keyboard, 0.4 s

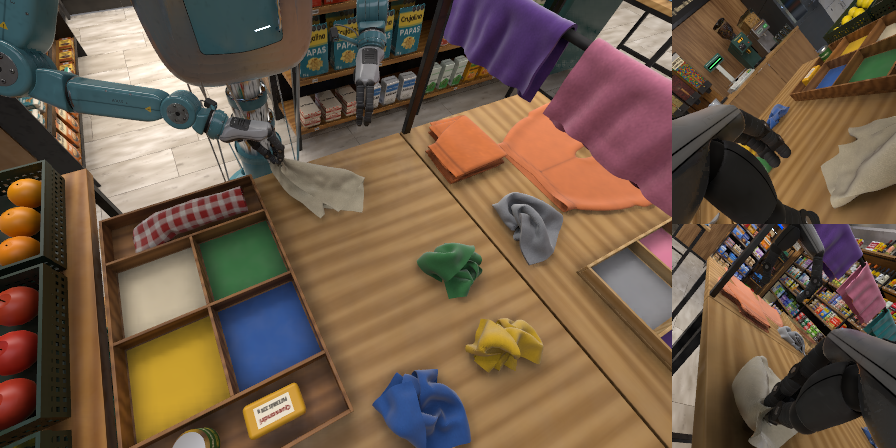R -127 550 541, 42 91 -3, 90 -42 -7, 0, tips 10 41 124, 21 47 124, 4 52 126. L 78 467 607, 0 96 -29, 0 29 96, 60, tips 15 -9 124, 21 -84 125, 4 -84 125. Base. Camera 1379, 3 85 53, 100 -4 0

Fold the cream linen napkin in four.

R> a10 f10 w7 e1 L> x1
